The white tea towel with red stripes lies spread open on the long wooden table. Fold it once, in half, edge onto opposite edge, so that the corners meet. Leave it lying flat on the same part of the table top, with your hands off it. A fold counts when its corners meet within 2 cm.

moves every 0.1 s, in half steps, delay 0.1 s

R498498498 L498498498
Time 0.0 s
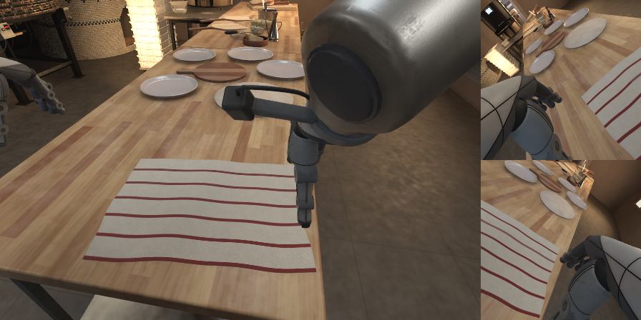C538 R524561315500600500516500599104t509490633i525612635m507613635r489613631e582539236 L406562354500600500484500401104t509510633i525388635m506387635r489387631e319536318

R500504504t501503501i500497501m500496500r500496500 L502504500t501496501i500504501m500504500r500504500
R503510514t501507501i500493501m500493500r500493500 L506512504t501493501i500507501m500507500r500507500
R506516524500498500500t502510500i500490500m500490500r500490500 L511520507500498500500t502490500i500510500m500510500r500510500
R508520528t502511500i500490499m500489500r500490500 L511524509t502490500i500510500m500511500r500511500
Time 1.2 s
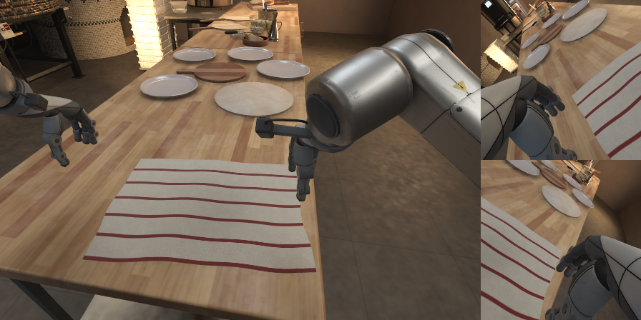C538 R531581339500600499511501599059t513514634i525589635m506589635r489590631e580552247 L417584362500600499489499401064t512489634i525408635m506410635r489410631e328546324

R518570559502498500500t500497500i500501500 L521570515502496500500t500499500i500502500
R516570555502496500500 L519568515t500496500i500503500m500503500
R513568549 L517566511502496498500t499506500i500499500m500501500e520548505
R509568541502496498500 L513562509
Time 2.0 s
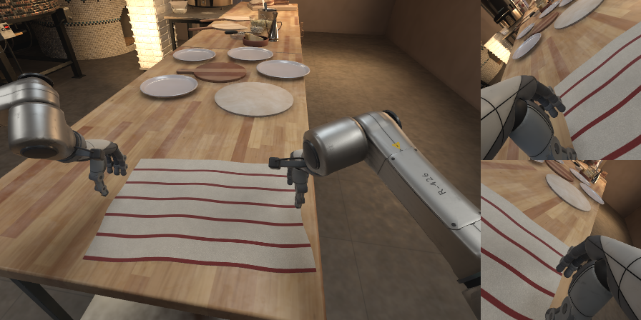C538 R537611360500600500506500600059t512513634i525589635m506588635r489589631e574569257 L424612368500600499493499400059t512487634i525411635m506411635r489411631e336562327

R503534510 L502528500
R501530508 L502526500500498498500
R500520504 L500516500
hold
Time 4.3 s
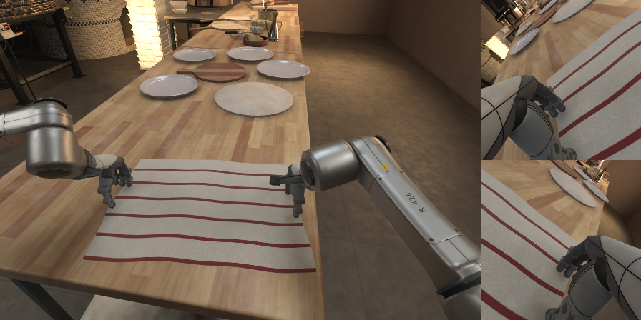C538 R538622363500600500505500600059t512513634i525589635m506588635r489589631e572576258 L425622368500600500495500400059t512487634i525411635m506411635r489411631e337568326

R498510500 L498510498
R498508498 L498510498
R498508496 L498508498
R498508496 L498508498
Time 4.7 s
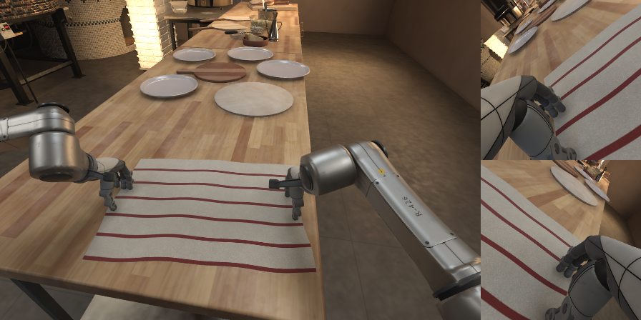C538 R538624363500600500505500600059t512513634i525589635m506588635r489589631e572578258 L425625368500600500495500400059t512487634i525411635m506411635r489411631e337569326

R498496498 L498498498
hold
hold
hold
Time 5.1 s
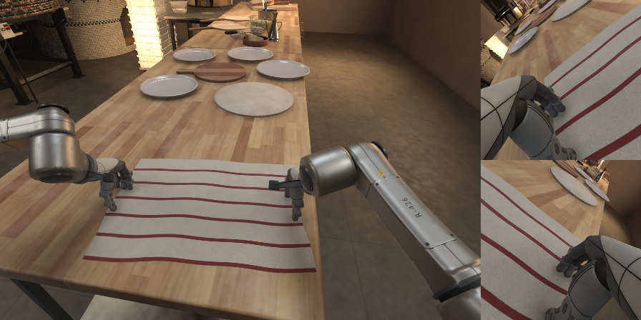C538 R538625363500600500505500600060t512513634i525589635m506589635r489589631e572578257 L425625368500600500495500400059t512487634i525411635m506411635r489411631e337569326

hold
hold
R498500498 L498502498
R498504498 L498504498
hold
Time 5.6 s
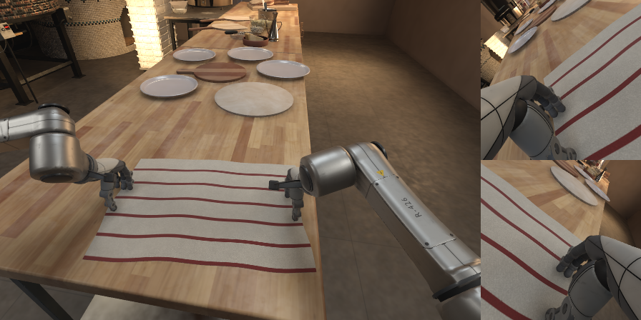C538 R538625363500600500505500600059t512513634i525589635m506588635r489589631e572578257 L425625368500600501495500400059t512487634i525411635m506411635r489411631e337569326

L498504498
hold
hold
L500506498
R498504498i500499500
R498506498 L498508498
Lm501500501
Rm500501501
hold
Rt500500501
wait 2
Rt501503500i500497500m500497500r500497500 Lt501496500i500504500m500503500r500503500
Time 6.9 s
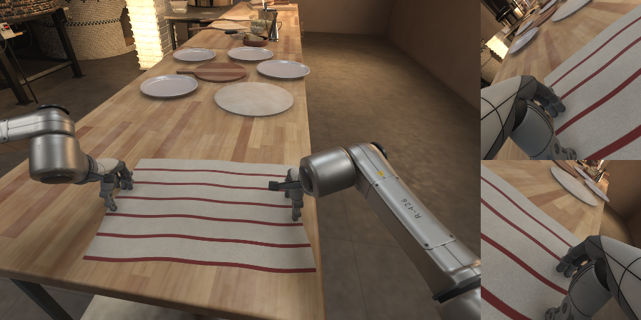C538 R538625363500600501505499600059t512513634i525588635m506589635r489589631e572578258 L425625368500600501495501400059t512487634i525412635m507412635r489411631e337570326

R498508498t501504500i500495500m500495500r500495500 Lt501495500i500505500m500505500r500505500
Ri500495500r500495500 Lr500505500
Ri500495500m500495500r500495500 Lt501495500i500505500m500505500r500505500
R498506498t501505500i500495500m500495500r500495500 Li500505500m500505500r500505500
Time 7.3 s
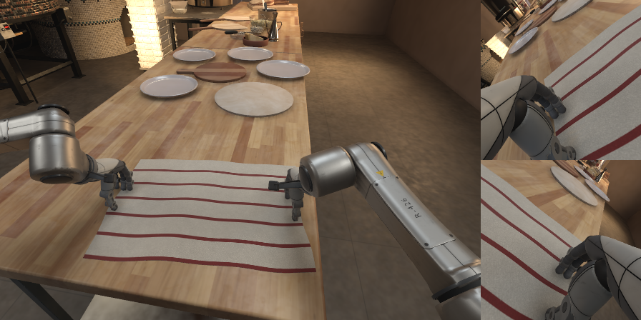C538 R538625363500600500505500600055t513514634i525584635m506585635r489585631e572578258 L425625368500600501495501400054t513484634i525414635m507415635r489416631e337570326

Ri500495500m500495500r500495500 Lt501496500i500505500m500505500r500505500
Ri500495500m500495500r500495500 Lt501496500i500505500m500505500r500505500
Rt501505500i500495500m500495500r500495500 Lt501496500i500505500m500505500r500505500
Rt501506500i500495500m500495500r500495500 Lt501496500i500505500m500505500r500505500
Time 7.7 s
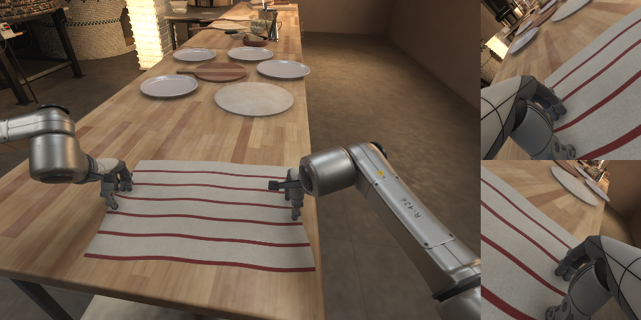C538 R538625363500600500505500600048t513515634i525579636m506580635r489578631e572578258 L425625369500600501495501400047t513482634i525418635m507419635r489422631e337570326

Ri500495500m500495500r500495500 Lt501496500i500505500m500505500r500505500
R500508498t501506500i500494500m500495500r500495500 Lt501496500i500505500m500505500r500505500
Rt501507500i500494500m500495500r500495500 L498510496t501496500i500505500m500505500r500505500
Rt501507500i500494500m500495500r500495500 Lt501495500i500505500m500505500r500505500
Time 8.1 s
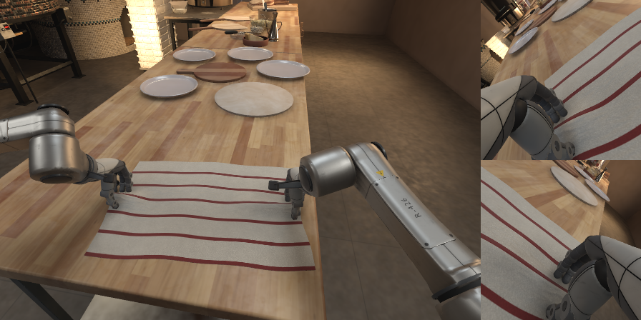C538 R538625363500600500505500600039t513518635i525574636m506574635r489572631e572578258 L425625368500600501495501400039t514479634i525423635m507424635r489428631e337570326

Rt501508500i500494500m500495500r500495500 Li500505500m500505500r500505500
R498506498t501508500i500494500m500495500r500495500 Lt501495500i500505500m500505500r500505500
Rt501509500i500493500m500495500r500495500 L500508498t501495500i500505500m500505500r500505500
R498508500t502509499i500493499m500495500r500495500 Lt501495500i500505500m500505500r500505500
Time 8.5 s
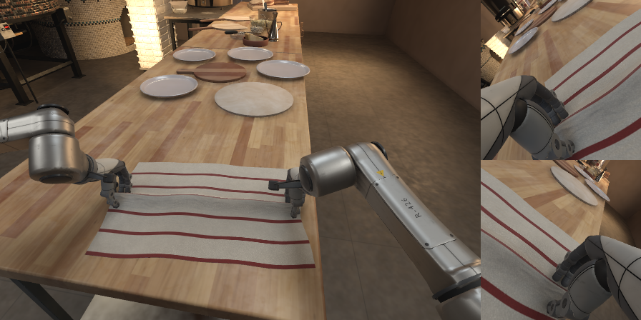C538 R538625363500600500505500600027t514524635i525567636m506568635r489566631e572578258 L425625368500600501495501400031t514476634i525428635m507429635r489434631e337570326

Rt502509499i500493499m500495500r500495500 Lt501495500i500505500m500505500r500505500
R500508498t501509500i500493500m500495500r500495500 L498510496t501495500i500505500m500505500r500505500
R500506498t501507500i500495500m500495500r500495500 Lt501494500i500505500m500505500r500505500
Rt501507500i500494500m500495500r500495500 Lt501494500i500505500m500505500r500505500
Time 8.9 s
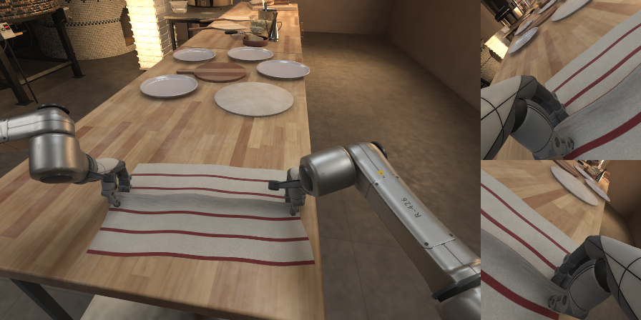C538 R538625363500600500505500600013t515531635i525560636m506561635r489560632e572578258 L425625368500600501495501400021t515472634i525434635m507435635r489441632e337570326

Rt501508499i500493499m500495500r500494500 Lt501494500i500505500m499505500r500505500
R498508500t502509499i500494499m500495500r500494500 Lt501493500i500505500m499505500r500506500
Rt501508500m500495500 Lt501493500i500505500m500505500
Rt500503499i499497499m500495500 L498510500t501492500i500505500m500505500
